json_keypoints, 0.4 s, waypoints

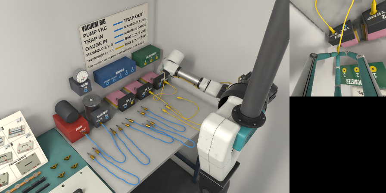R 714 -591 150, 58 -41 -71, 79 51 36, 0, tips 0 -7 199, 6 4 199, -4 3 198. Base. Camera -149 555 1101, 51 -57 -64, -74 -67 0
{"arm": {"points": [644.7, -542.0, 234.8, 706.4, -595.9, 146.5, 722.4, -585.6, 153.7], "thumb": [0.0, -7.2, 198.8], "index": [6.2, 3.9, 198.9], "middle": [-4.4, 2.7, 198.3]}, "base": [0.0, 0.0, 0.000]}

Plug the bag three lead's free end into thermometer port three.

{"arm": {"points": [626.0, -528.0, 234.9, 687.7, -581.9, 146.7, 703.4, -571.7, 153.8], "thumb": [0.0, -4.4, 197.7], "index": [2.5, 1.4, 197.6], "middle": [-2.5, 1.1, 197.4]}}
